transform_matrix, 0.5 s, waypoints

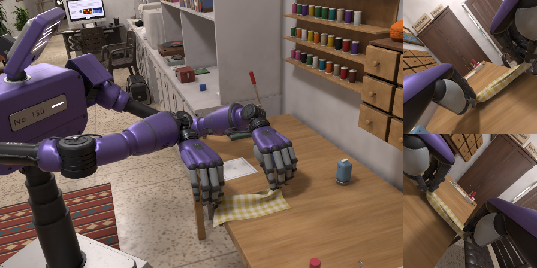R 837 169 60, 25 -28 -93, 81 -46 36, 0, tips 26 67 218, 37 91 221, 7 91 218, -22 88 213, -48 91 191. L 1013 344 62, 35 -33 -88, -57 66 -48, 0, tips 24 -65 217, 36 -89 220, 8 -89 218, -22 -88 213, -48 -92 191. Camera 1422 -812 860, -48 77 -42, 86 50 -9
right matrix: 0.529 0.811 0.249 0.837 0.842 -0.463 -0.277 0.169 -0.109 0.356 -0.928 0.060; gripper: 0.000; thumb: 0.026 0.067 0.218; index: 0.037 0.091 0.221; middle: 0.007 0.091 0.218; ring: -0.022 0.088 0.213; little: -0.048 0.091 0.191
left matrix: -0.740 -0.574 0.351 1.013 -0.671 0.663 -0.332 0.344 -0.042 -0.481 -0.876 0.062; gripper: 0.000; thumb: 0.024 -0.065 0.217; index: 0.036 -0.089 0.220; middle: 0.008 -0.089 0.218; ring: -0.022 -0.088 0.213; little: -0.048 -0.092 0.191

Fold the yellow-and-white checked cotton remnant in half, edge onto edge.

right matrix: 0.529 0.802 0.276 0.818 0.841 -0.452 -0.299 0.186 -0.116 0.390 -0.914 0.044; thumb: 0.029 0.096 0.207; index: 0.035 0.074 0.213; middle: 0.008 0.086 0.216; little: -0.048 0.092 0.191
left matrix: -0.746 -0.565 0.353 0.996 -0.666 0.653 -0.361 0.362 -0.027 -0.504 -0.863 0.043; thumb: 0.029 -0.093 0.207; index: 0.035 -0.072 0.213; middle: 0.007 -0.084 0.216; ring: -0.022 -0.089 0.213
